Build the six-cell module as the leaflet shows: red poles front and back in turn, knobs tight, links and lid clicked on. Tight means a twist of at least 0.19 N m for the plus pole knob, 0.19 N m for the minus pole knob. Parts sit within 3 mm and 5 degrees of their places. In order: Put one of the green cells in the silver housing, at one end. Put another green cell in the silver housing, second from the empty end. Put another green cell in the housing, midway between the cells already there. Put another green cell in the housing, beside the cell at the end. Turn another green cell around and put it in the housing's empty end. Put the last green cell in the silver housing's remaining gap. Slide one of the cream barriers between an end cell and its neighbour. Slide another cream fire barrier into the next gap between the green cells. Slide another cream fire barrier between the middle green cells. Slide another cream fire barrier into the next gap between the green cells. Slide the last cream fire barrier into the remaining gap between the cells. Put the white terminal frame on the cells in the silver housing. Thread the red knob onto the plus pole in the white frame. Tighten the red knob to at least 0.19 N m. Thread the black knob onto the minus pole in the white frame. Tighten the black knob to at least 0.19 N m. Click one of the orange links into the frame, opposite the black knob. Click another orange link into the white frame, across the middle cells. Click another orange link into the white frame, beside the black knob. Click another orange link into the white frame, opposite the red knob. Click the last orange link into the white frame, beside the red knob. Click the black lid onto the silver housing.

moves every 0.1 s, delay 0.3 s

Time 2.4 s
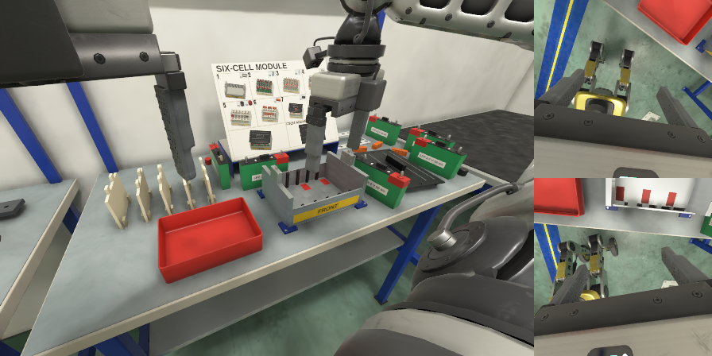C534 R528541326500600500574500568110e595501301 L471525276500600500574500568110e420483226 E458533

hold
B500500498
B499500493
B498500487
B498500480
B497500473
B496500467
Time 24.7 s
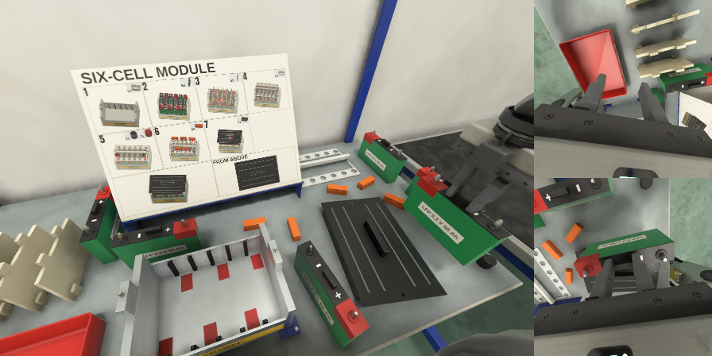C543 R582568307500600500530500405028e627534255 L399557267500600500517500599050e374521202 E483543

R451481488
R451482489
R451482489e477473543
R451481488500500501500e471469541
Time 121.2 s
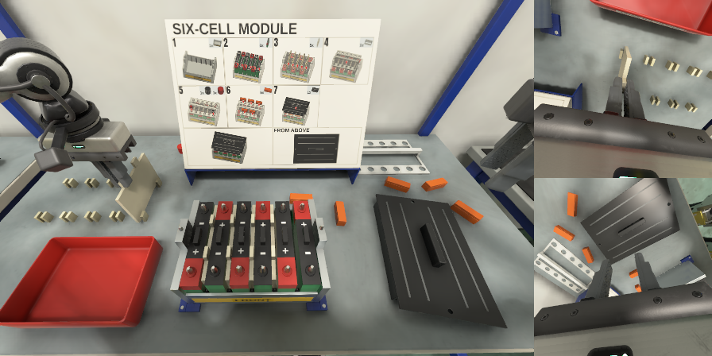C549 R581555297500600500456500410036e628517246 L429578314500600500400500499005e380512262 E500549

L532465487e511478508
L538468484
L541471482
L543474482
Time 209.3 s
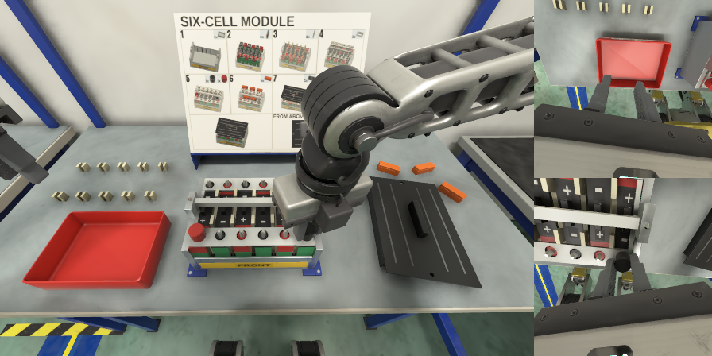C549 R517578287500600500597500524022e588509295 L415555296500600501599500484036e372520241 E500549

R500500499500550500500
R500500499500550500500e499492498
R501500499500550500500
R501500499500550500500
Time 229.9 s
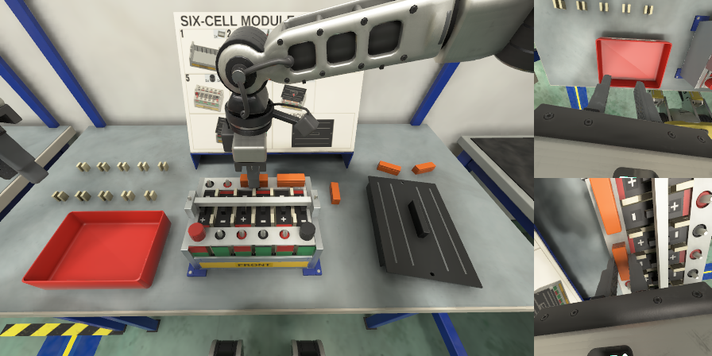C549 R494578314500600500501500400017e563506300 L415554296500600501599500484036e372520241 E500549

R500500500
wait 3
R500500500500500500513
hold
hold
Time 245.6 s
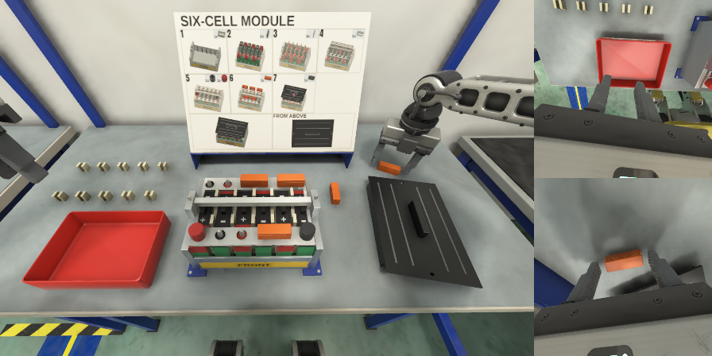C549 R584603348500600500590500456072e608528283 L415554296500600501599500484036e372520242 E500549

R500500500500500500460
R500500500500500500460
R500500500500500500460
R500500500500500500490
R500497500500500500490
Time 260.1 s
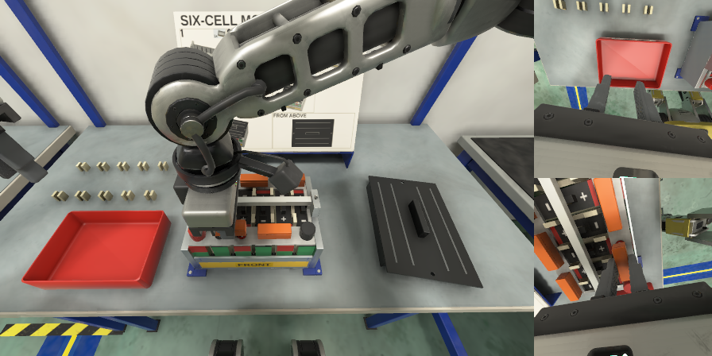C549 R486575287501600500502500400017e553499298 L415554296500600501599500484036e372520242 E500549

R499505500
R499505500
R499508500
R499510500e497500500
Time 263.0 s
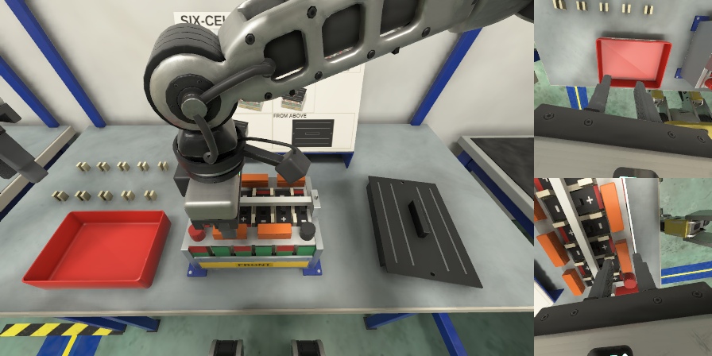C549 R489568287500600501506501400030e560495296 L415554296500600501599500484036e372520242 E500549

R543501508500482499500
R541503507500482499500e541509487
R540503507500481499500e539509485
R539503507500481499500e537512484
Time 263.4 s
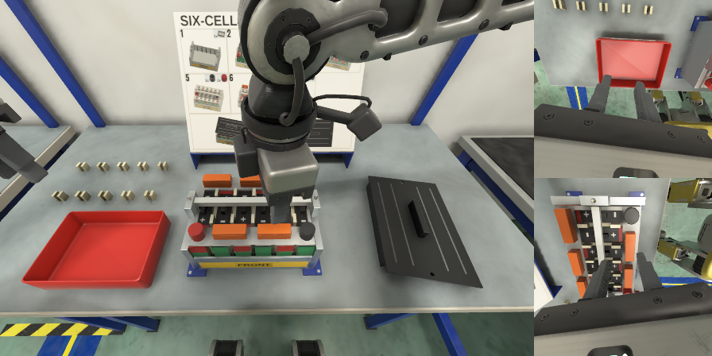C549 R505564291499600500528500404040e577497294 L415554296500600501599500484036e372520241 E500549

R537503507500482500500e535513482
R537503507500482500500e534512479
R537502506500481499500
R537502506500481499500
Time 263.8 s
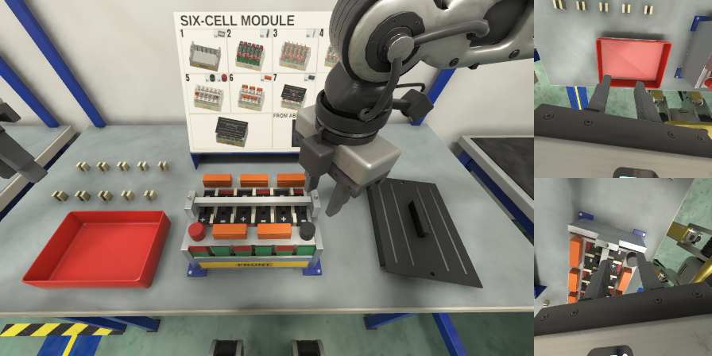C549 R523565294500600500554500416040e595502288 L415554296500600501599500484036e372520242 E500549

R538502507500482500500
R539503507500482500500
R540503507500481499500
R541503508500481499500
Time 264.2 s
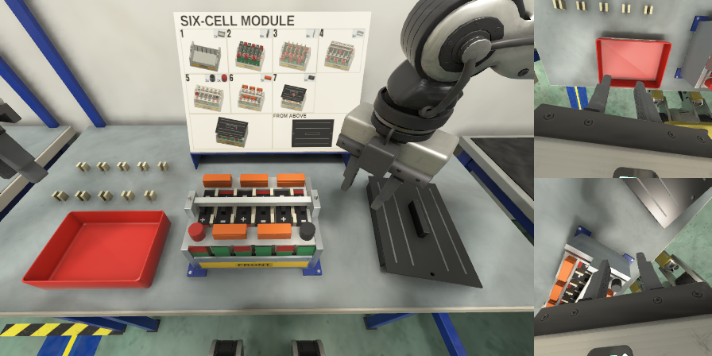C549 R542566297500600500578500437040e613510275 L415554296500600501599500484036e372520241 E500549

R544504509500482499500
R547507508500482500500
R545511508500483500500
R537517507500488499500
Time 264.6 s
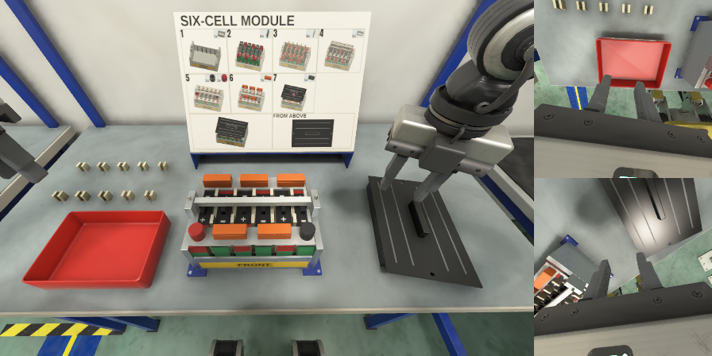C549 R560567301500600500592500462040e623517262 L415554296500600501599500484036e372520241 E500549

R527521505500492499500
R514519503
R505514501
R501507500
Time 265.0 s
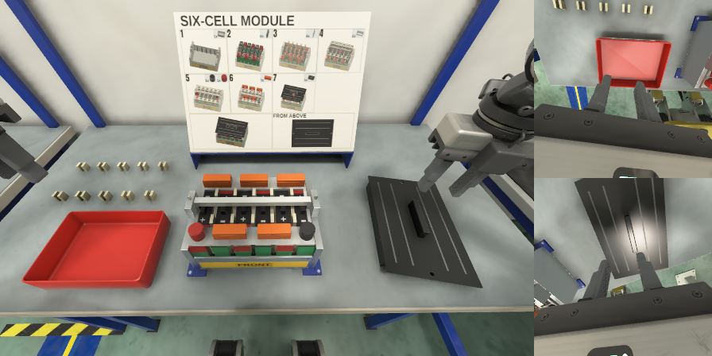C549 R576572304500600499598500481040e627521253 L415554296500600501599500484036e372520242 E500549

R500502500
hold
hold
R499510500
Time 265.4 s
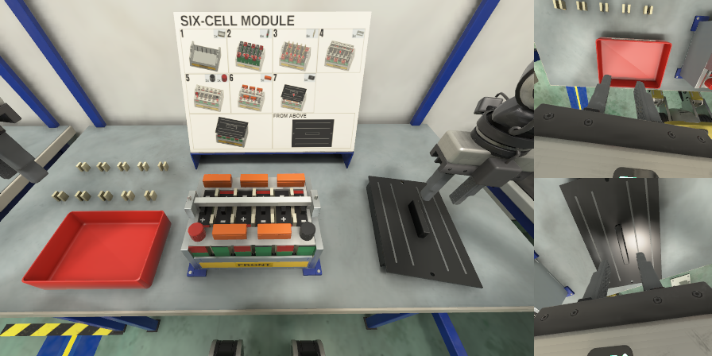C549 R581579304500600500599500484040e628523250 L415554296500600501599500484036e372520242 E500549

R499521500
R500527500e499501501
R500528500
R499526501
R500524500
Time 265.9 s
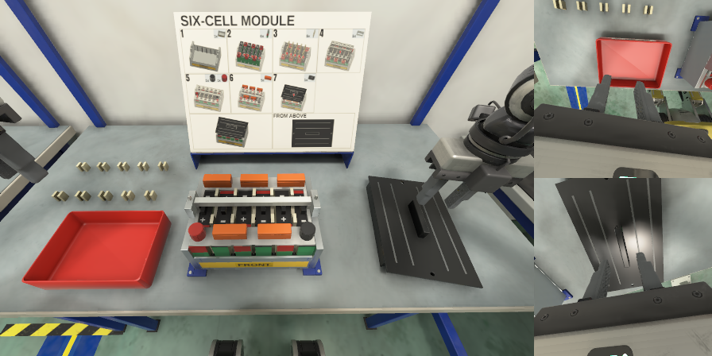C549 R580583304500600500599500484040e628524250 L415554296500600501599500484036e372520242 E500549

R500517500
R500510500
R500505500
R500503500
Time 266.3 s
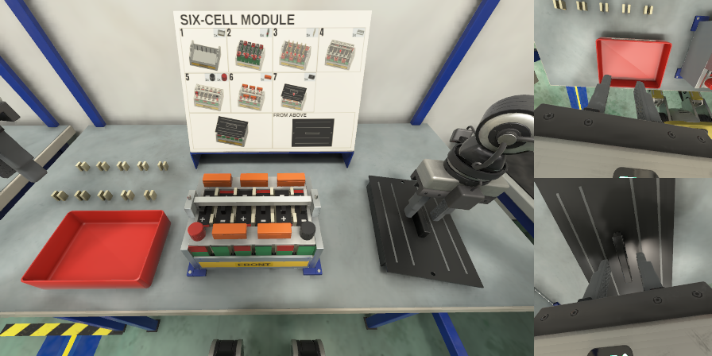C549 R580594304500600500599500484040e628525252 L415554296500600501599500484036e372520242 E500549

hold
hold
R500500500500500500460
hold
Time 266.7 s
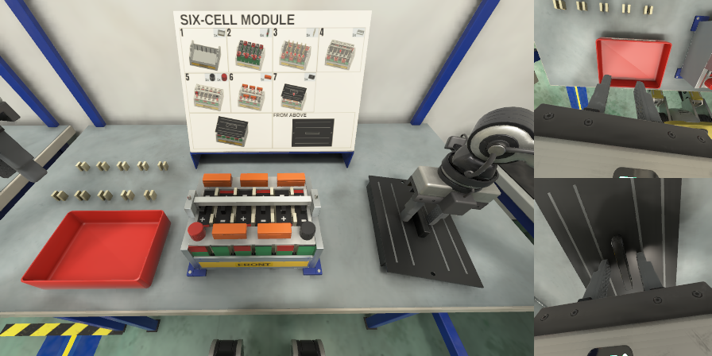C549 R580598304500600500599500484040e627526253 L415554296500600501599500484036e372520242 E500549

hold
hold
R500499500
R500492500
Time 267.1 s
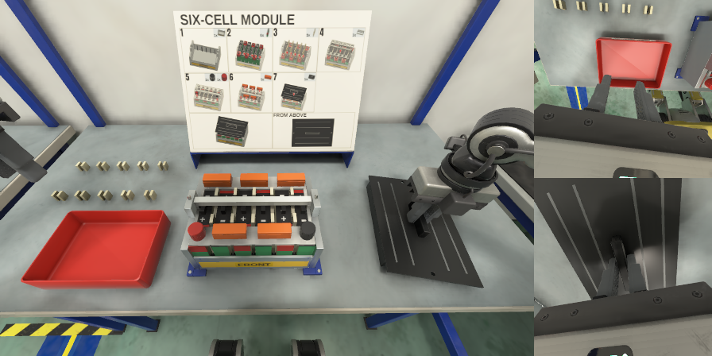C549 R580598305500600500599500484011e627526253 L415554296500600501599500484036e372520242 E500549

R500485500
R499478500
R498473500500502500500
R494466500500507500500
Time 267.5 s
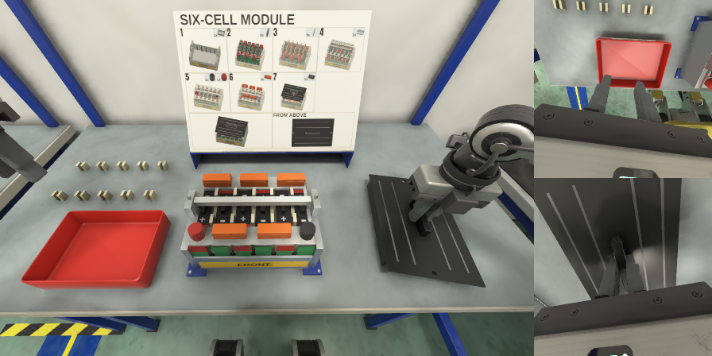C549 R580596304500600500599500484011e627526252 L415554296500600501599500484036e372520242 E500549

R487462499500511500500
R478461499500514500500
R472463499500517500500
R469469499500517500500e489481522
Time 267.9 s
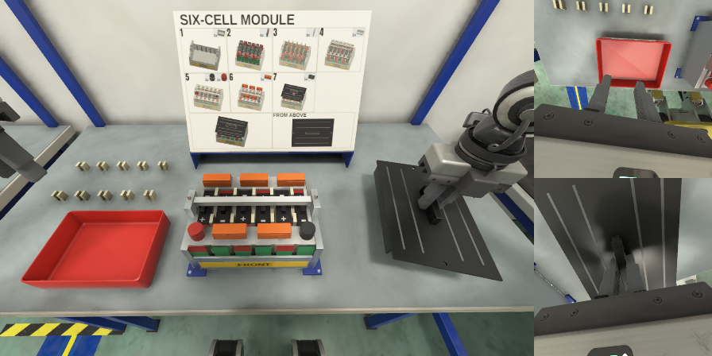C549 R577580304500600500597500474011e627523252 L415554296500600501599500484036e372520242 E500549

R467474499500517500500
R466478499500518500500
R466480499500518500500
R467482499500518500500
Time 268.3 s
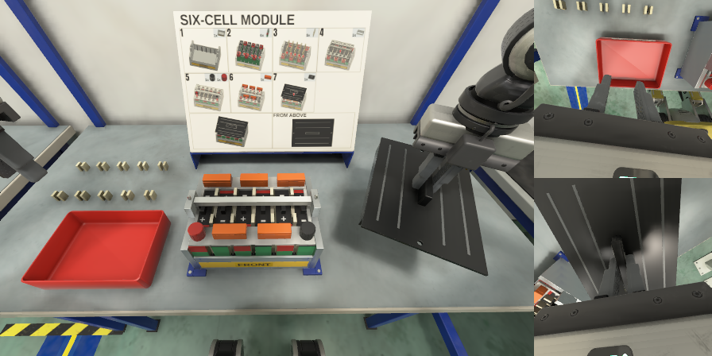C549 R566568304500600500588500453011e624517259 L415554296500600501599500484036e372520242 E500549

R467484499500518501500
R466487499500517501500
R465488499500517500500e476481521
R464490499500518500500e473480520
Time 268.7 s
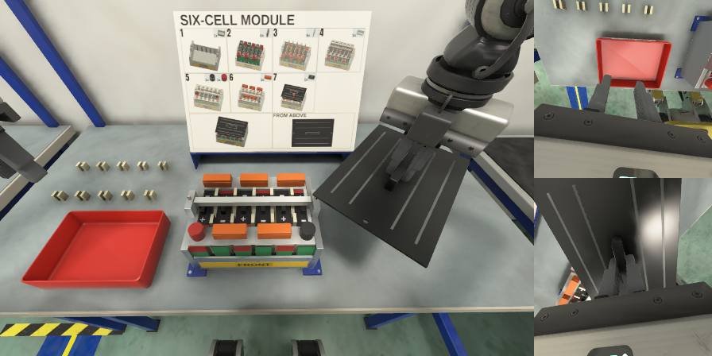C549 R549559303500600500570499428011e614508273 L415554296500600501599500484036e372520242 E500549

R463492498501518500500
R462494498501517500500
R462496499500517501500
R459498499500518501500
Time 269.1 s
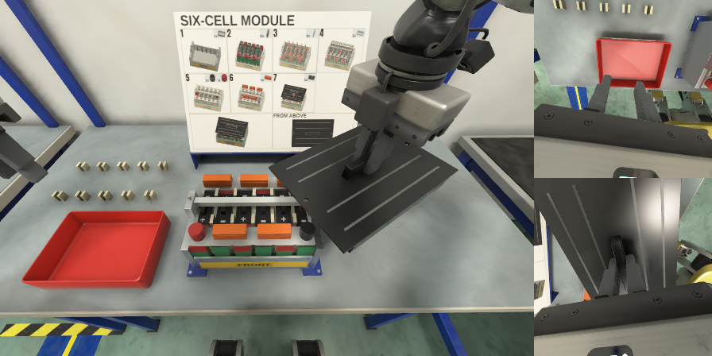C549 R533555302501600500548500412011e602500282 L415554296500600501599500484036e372520242 E500549

R457501498500518500500e461487516
R454503498500517500500e457488514
R454505498500516501500e456492512
R459508498500513501500
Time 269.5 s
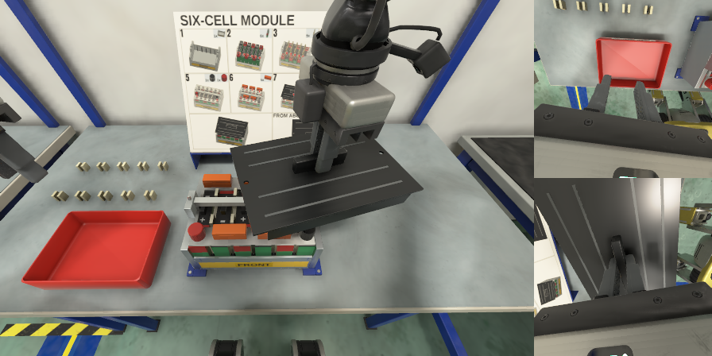C549 R517554302500600500525500403011e590497288 L415554296500600501599500484036e372520242 E500549

R467510499500508500500
R480512500501504500500
R490511500
R497506499
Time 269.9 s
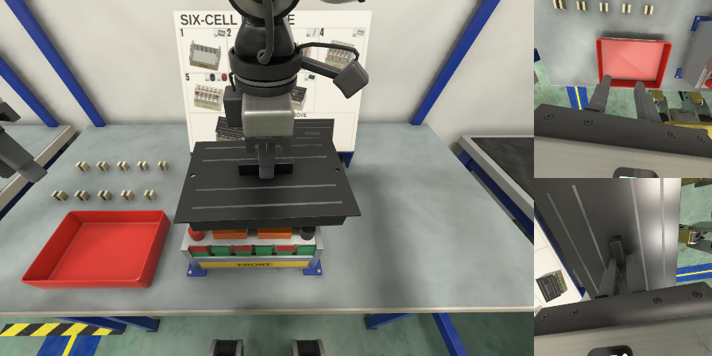C549 R497558301500600499503499400011e568493295 L415554296500600501599500484036e372520242 E500549

hold
R500500500
hold
hold
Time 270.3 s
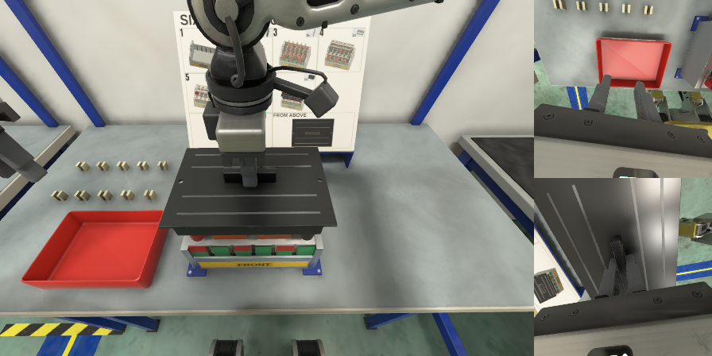C549 R494561300500600500502500400011e565494296 L415554296500600501599500484036e372520242 E500549

R501504500
R502509500
R501511500
R500511500
R500511500
R500510500
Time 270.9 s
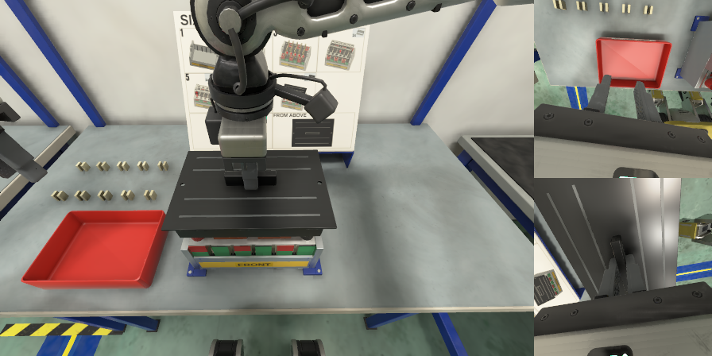C549 R495564301500600500502500400011e565496296 L415554296500600501599500484036e372520242 E500549

R500509500
R500507500
R500506500
R500506500
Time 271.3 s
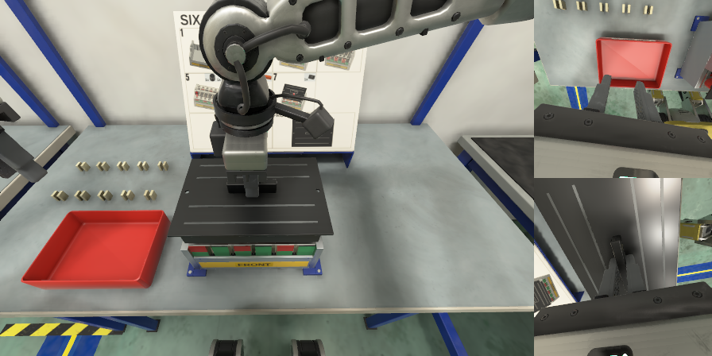C549 R495569301500600500502500400011e565498297 L415554296500600501599500484036e372520242 E500549

R500507500
R500508500
R500510500
R500513500
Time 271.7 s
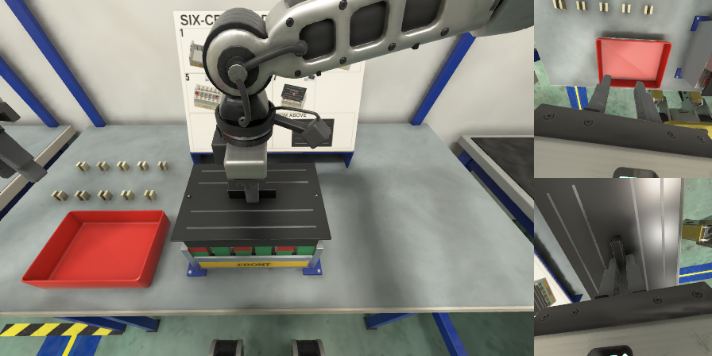C549 R495571301500600500502500400011e564499298 L415554296500600501599500484036e372520242 E500549

hold
R500512501
hold
hold
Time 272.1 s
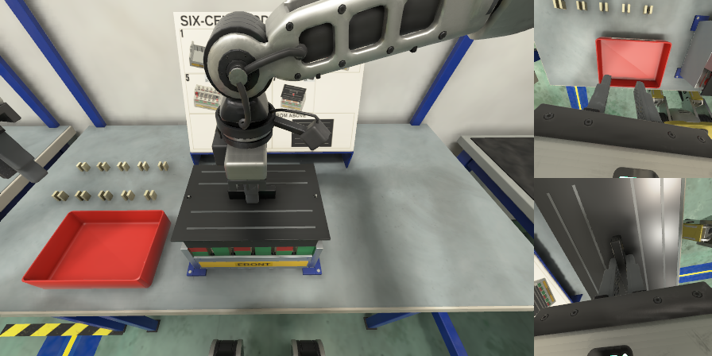C549 R494572301500600500502500400011e564499299 L415554296500600501599500484036e372520242 E500549

R500504501
R500498501
R500496501
hold
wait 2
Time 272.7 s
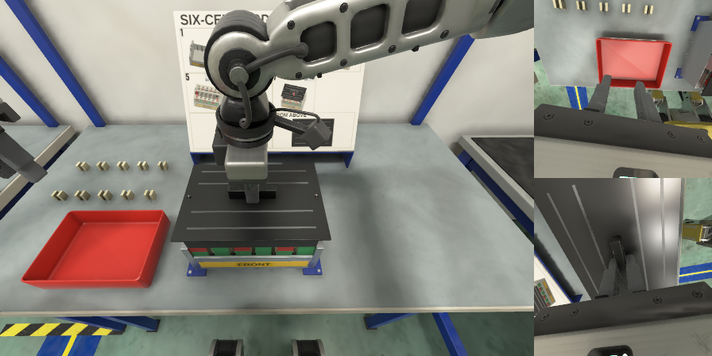C549 R495571300500600500502500400011e565499298 L415554296500600501599500484036e372520242 E500549

R500499500
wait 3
R500500500500500500520
hold
hold
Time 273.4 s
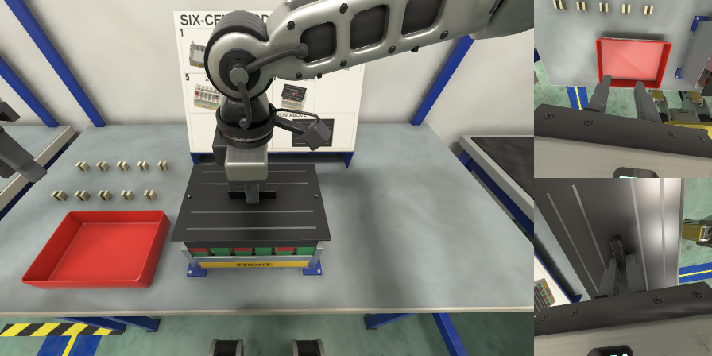C549 R495572300500600500502500400011e565499298 L415554296500600501599500484036e372520242 E500549

hold
hold
R500494500
R500487500
R501479501
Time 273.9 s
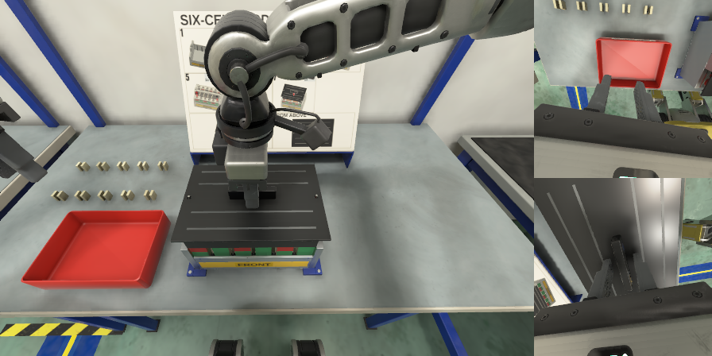C549 R495572301500600500502500400031e565499298 L415554296500600501599500484036e372520242 E500549

R502474501
R510468500
R520466500500500499538
R530468500
